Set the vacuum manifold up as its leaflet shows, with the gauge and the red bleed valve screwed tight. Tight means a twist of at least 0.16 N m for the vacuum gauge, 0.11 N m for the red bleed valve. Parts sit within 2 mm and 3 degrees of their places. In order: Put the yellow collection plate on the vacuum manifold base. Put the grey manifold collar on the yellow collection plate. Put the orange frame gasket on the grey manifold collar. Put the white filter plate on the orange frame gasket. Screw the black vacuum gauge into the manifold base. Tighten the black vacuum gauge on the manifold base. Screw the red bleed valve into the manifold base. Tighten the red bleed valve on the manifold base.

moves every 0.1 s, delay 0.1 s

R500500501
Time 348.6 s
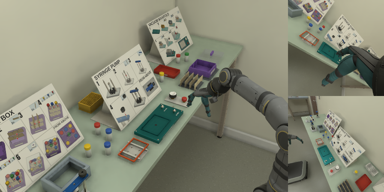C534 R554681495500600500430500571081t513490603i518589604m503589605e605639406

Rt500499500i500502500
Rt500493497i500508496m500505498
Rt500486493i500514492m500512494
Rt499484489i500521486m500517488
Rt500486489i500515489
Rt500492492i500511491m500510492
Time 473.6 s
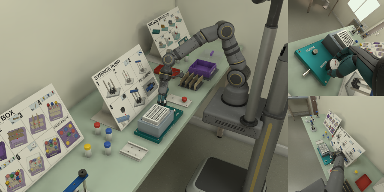C534 R524727571501600501452501412035t512515604i518561605m504563605e601644611

R500500501500556501500
R500499501500547501500t504523494
R500499500500540501500
R500499500500537500500
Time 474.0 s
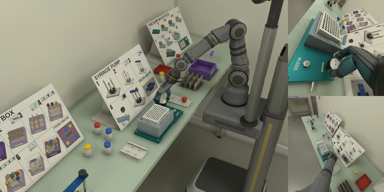C534 R523727571501600501409501458035t512516604i518562605m504564605e611640603

R500499500500538500500
R499499501500539501500
R499499501501542501500e493503487
R499499501501550501500
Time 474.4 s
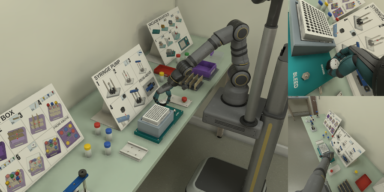C534 R523727571502600499400501497035t512516604i518562605m503564605e612640600

R498499501502559501500
R498499502502566501500
R498499502502570501500
R499499502502571500500
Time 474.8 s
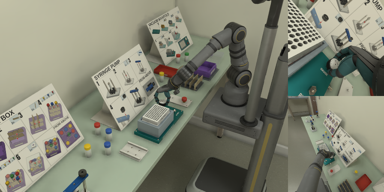C534 R523727571501600498414501551035t513516604i518562605m504564605e607642594

R499499503501571500500
R500499503501571500500
R500499503501570499500
R501499503501570499500t505523494i499484496
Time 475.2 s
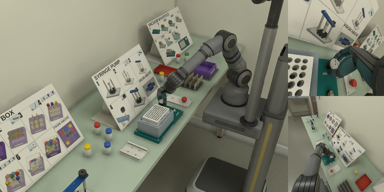C534 R522726572499600498472501596035t512516604i518562605m504563605e594649586

R501499502501567499500
R502499502501550499500
Rt510524494m499490498
hold
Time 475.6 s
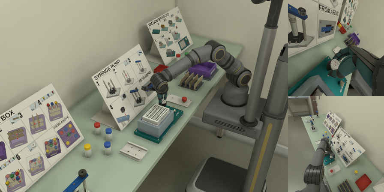C534 R522726572499600499535501594034t509515604i519560605m504564605e582660581

R504499499t512524494i497488497
R504499499500502499500
Rt513524493
hold
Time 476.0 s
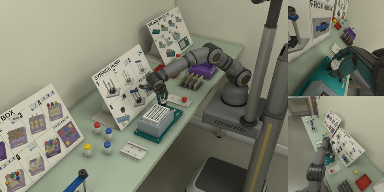C534 R521726573499600500550500587034t508516604i520559605m504564606e581662581

Rt511519496i498491498m500492498
Rt503506499i499496499m500497499
R503498499t499500500i500499500m500501500
R502497500t499499500i500501500m500501500
R501495500t499499500m500502500
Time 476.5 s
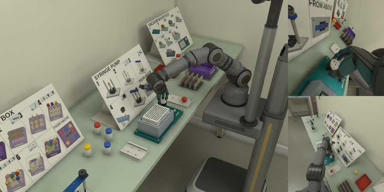C534 R522726572500600500550500587037t509514604i520561605m504565606e581662581

R501487500t499498500i500501500m500503500
R501478501t500495500i500506500m500505500
R500470501t502492500i499511499m500508500
R500469501t503494500i498510499m500505500
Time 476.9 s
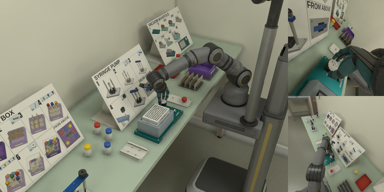C534 R522723572500600500551500586043t508511604i520564606m504568606e581662581

R500476501t503497500i498505500
Ri499501500
Ri499499500
Rt501500500
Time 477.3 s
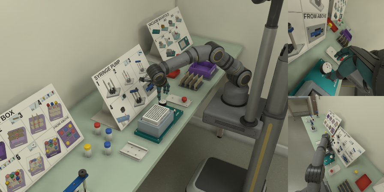C534 R522716572500600500550500586055t512506604i518573605m504573606e582660582

hold
hold
R500499504500484500500t500505500i500495500m499495499
R499499507500468500500t501507500m500498499
R499499510500454500500t500502500i500498500m500498500
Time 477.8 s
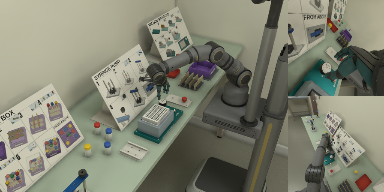C534 R522715572500600500549500587053t512507604i518571605m504572605e582660582

R500499511500448500500t500504500i500497500m500498500
R500499511500446500500t500511499i500492500m500495500
R502499511500445500500t500502500i500499500m500499500
R503499511500445500500t500497500i500502500
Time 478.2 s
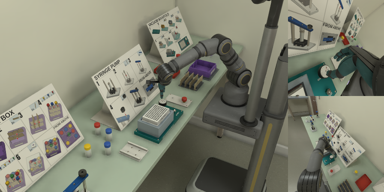C534 R522715575500600500500500600041t513514604i518566605m504568605e592651586

R504500511500445501500i500504500m500501500
R505500510500446501500
R505500509500446500500
R506500510500446500500
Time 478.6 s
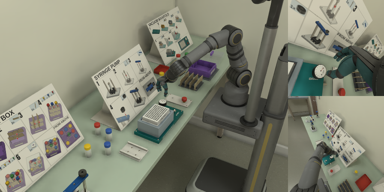C534 R523715578500600500445500583044t513511604i518568605m504568605e605643593

R507500509500446500500
R508501509499446500500
R508501508499446500500
R508501507499448500500
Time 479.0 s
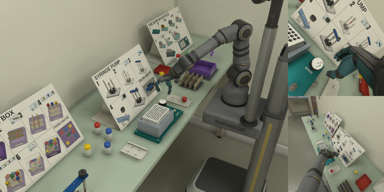C534 R524716580501600500411500546045t513511604i518568605m504568605e618639599

R506500507500451501500
R506499507500453501500
R506500506500453501500
R506500506499452501500
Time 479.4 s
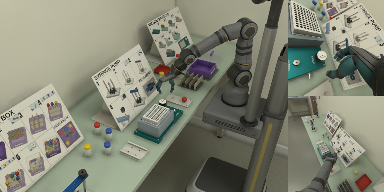C534 R527716582501600500401502487045t513511604i518568605m504568605e623639603

R507500505499449501500
R507500504499447501500
R508500504499445501500
R508500504498445501500
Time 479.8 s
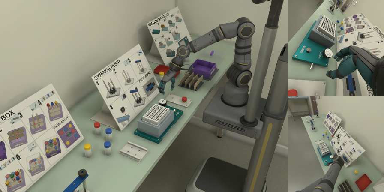C534 R530717584502600501420502440045t513511604i518568605m504568605e620639604

R508500504498445501500
R512501505499447501500e465508489
R520504507499454500500
R532507510500465500500
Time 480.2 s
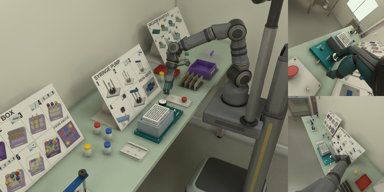C534 R532717585500600500466500406045t513511604i518568605m504568605e610641601

R546511514500478500500
R554514516
R552517515
R541516512500499499500
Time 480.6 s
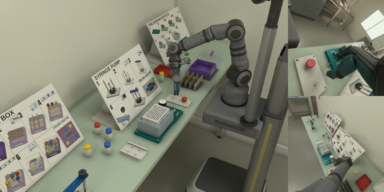C534 R544720589499600500496500400045t513511604i518568605m504568605e612640602

R525512507
hold
hold
hold
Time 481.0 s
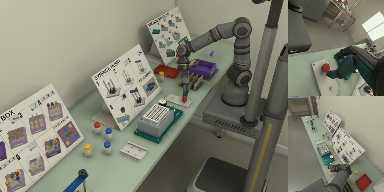C534 R554724591500600500497500400045t513511604i518568605m504568605e619639605

R501500501
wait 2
R500507501
R499515501
R499521501
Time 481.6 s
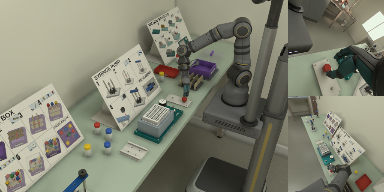C534 R555724591500600500497500400045t513511604i518568605m504568605e619639605

R499523501
R500521501
R500518501
R500512501
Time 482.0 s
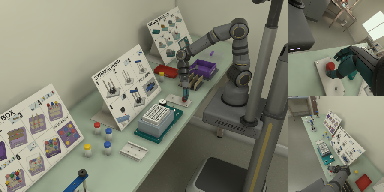C534 R555730592500600500497500400045t513511604i518568605m504568605e615640603

R500506501
hold
hold
hold
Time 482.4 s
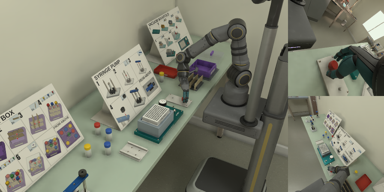C534 R555734592500600500497500400045t513511604i518568605m504568605e612640603

R500500501
hold
R499501501
hold
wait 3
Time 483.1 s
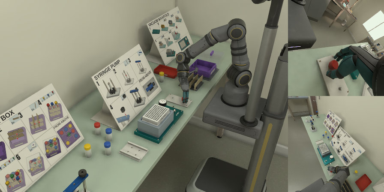C534 R554735592500600500497500400045t513511604i518568605m504568605e612640603

Rt500506500i500495500m500495500
hold
Ri500495500m500495500
Rt500504500i500495500m500495500
Rt500504500i500495500m500495500
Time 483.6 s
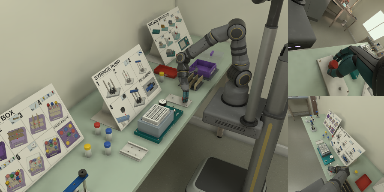C534 R554735592500600500497500400035t513516604i518563605m504564605e612640603

Ri500495500m500495500
Rt500504500i500495500m500495500
Rt500504500i500495500m500495500
Rt500504500i500497500m500498500
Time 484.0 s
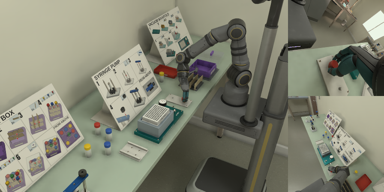C534 R554735592500600500497500400024t513520605i518556605m504557605e612640603

Rt500503499
Rt500508498i500495498m500498499
Rt501512497i500493498m500496498
Rt501511497
R500499501t501508498i499495499m500496499
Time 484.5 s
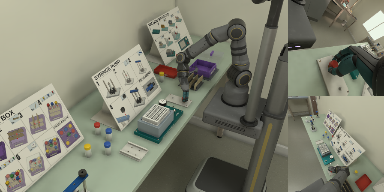C534 R554735592500600500497500400022t513521604i518555605m504557605e612640603

hold
R500497501
R500492501t500507499
R500484501
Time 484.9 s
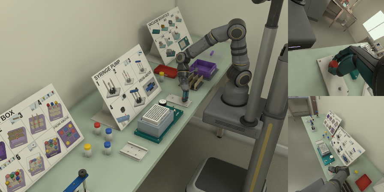C534 R554734592500600500497500400022t513522604i517556605m503557605e612640603

R500476501
R500472501
R500475501
R500483501
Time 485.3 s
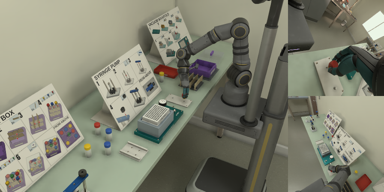C534 R554728592500600500497500400022t513521605i517555605m503556605e616640604

hold
hold
hold
hold
R498491497500491500500
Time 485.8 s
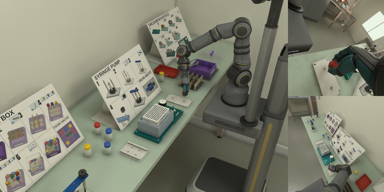C534 R554724592500600500497500400022t513521605i517555605m503556605e619639605

R495482493500481500500
R492474487500471500500
R489471482500465500500
R487473478500463500500t500509498
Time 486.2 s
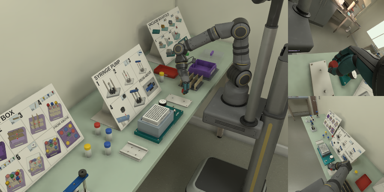C534 R553719589500600500516500401022t513521605i517555605m503556605e616640604

R484477474500461500500t500511497i500494498
R482485470500461499500t500512497i500493498m500496499
R481494468500461499500
R481503467499461499500m500495498e460518474
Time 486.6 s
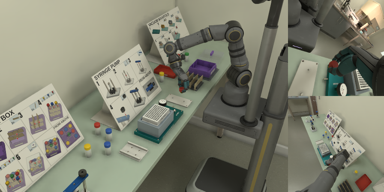C534 R549713582500600501550501413022t513522604i518555605m503556605e607642599

R481510468499461500500e462521473
R482516469499461500500
R483520471500462500500
R486521476500466500500
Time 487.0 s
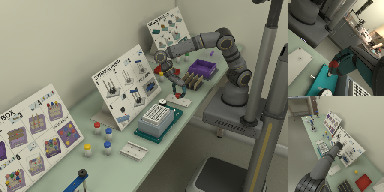C534 R542715571500600500584500446021t512522604i518555605m503556605e595648591

R489520481500471500500
R492515487499479501500
R495510492499486500500
hold
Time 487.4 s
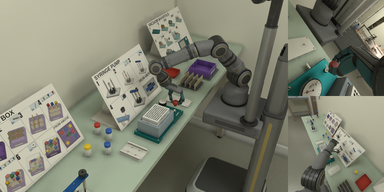C534 R539721565501600501596500471021t512522604i518555605m503556605e587655585

hold
R500500500500499501500
hold
hold
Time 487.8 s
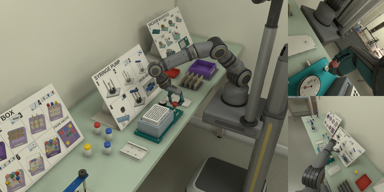C534 R538722564500600500597500478021t512522604i518555605m503556605e585656584

hold
R500505501
R500510501
R500512501
R500510502
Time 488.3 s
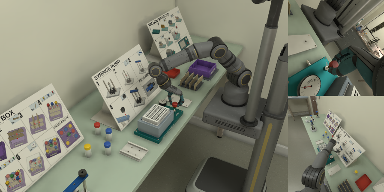C534 R538723564500600500597500478021t512522604i518555605m503556605e586656584

R500508502
R500506502
R500506501
R500505501
